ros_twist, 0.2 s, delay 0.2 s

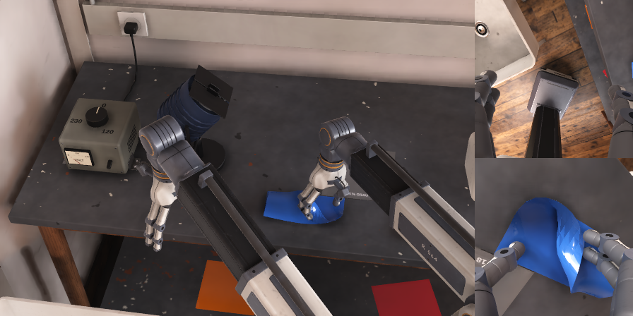R 604 -200 22, 1 14 -99, 13 98 14, 68, tips 0 -43 145, 12 42 147, -12 42 147. L 614 189 259, 0 0 -100, 28 -96 0, 126, tips 0 75 145, 12 -74 147, -12 -74 147. Camera -282 581 1453, 59 -36 -73, -57 -82 -6

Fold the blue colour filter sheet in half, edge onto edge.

right_twist: {linear: {x: 0.002, y: -0.005, z: 0.055}, angular: {x: -0.47, y: 0.05, z: 0.00}}
right_gripper: {position: 0.071}
right_thumb: {thumb_x: 0.000, thumb_y: 0.016, thumb_z: 0.002}
right_index: {index_x: 0.000, index_y: 0.000, index_z: 0.000}
right_middle: {middle_x: 0.000, middle_y: 0.000, middle_z: 0.000}
left_twist: {linear: {x: 0.000, y: 0.000, z: 0.000}, angular: {x: 0.00, y: 0.00, z: 0.00}}
left_gripper: {position: 0.126}
left_thumb: {thumb_x: 0.000, thumb_y: 0.000, thumb_z: 0.000}
left_index: {index_x: 0.000, index_y: 0.000, index_z: 0.000}
left_middle: {middle_x: 0.000, middle_y: 0.000, middle_z: 0.000}
